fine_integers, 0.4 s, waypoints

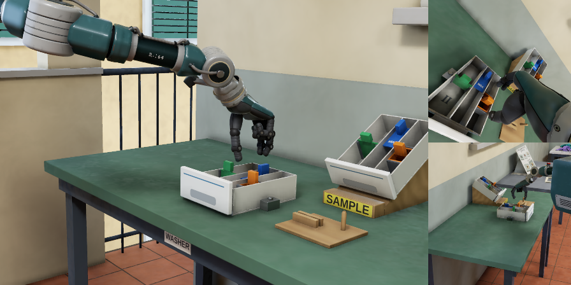R 678 -384 125, 7 -8 -99, 89 45 3, 61, tips 15 8 124, 24 85 125, 7 84 125, -10 39 62, -22 39 56. Base. Camera 279 -1535 395, 26 95 -20, 97 -26 2
67849,-38364,12482,15896,25908,-408,6116,1469,835,12447,2391,8459,12506,655,8444,12522,-975,3915,6220,-2182,3922,5608,0,0,0

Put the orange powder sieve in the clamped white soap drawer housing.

65078,-38362,18219,15904,25934,-407,7011,1477,354,12499,2402,8918,12557,652,8921,12574,-975,4022,6497,-2127,3844,5908,1,-17,3
